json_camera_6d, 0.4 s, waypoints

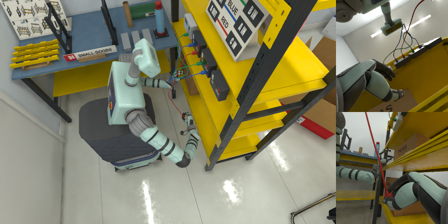R 116 26 1445, -51 -34 79, 35 -92 -16, 8, tips 13 27 104, 17 49 104, 2 47 106. L 113 -269 1396, 86 -14 -50, 51 35 78, 34, tips 13 -16 104, 18 -62 105, 4 -62 105. Base. Camera 1829, -5 -50 -86
{"right": {"position": [0.116, 0.026, 1.445], "rotation": [-0.782, -0.194, -0.592, 0.353, -0.921, -0.164], "gripper": 0.008, "thumb": [0.013, 0.027, 0.104], "index": [0.017, 0.049, 0.104], "middle": [0.002, 0.047, 0.106]}, "left": {"position": [0.113, -0.269, 1.396], "rotation": [-0.063, 0.926, -0.373, 0.513, 0.351, 0.783], "gripper": 0.034, "thumb": [0.013, -0.016, 0.104], "index": [0.018, -0.062, 0.105], "middle": [0.004, -0.062, 0.105]}, "base": [0.000, 0.000, 0.000]}

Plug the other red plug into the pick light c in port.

{"right": {"position": [0.119, 0.035, 1.430], "rotation": [-0.831, -0.134, -0.540, 0.323, -0.906, -0.273], "gripper": 0.000, "thumb": [0.012, 0.038, 0.101], "index": [0.017, 0.043, 0.102], "middle": [0.003, 0.039, 0.102]}, "left": {"position": [0.112, -0.270, 1.396], "rotation": [-0.064, 0.925, -0.374, 0.510, 0.353, 0.785], "gripper": 0.034, "thumb": [0.012, -0.016, 0.104], "index": [0.018, -0.062, 0.105], "middle": [0.004, -0.062, 0.105]}, "base": [0.000, 0.000, 0.000]}
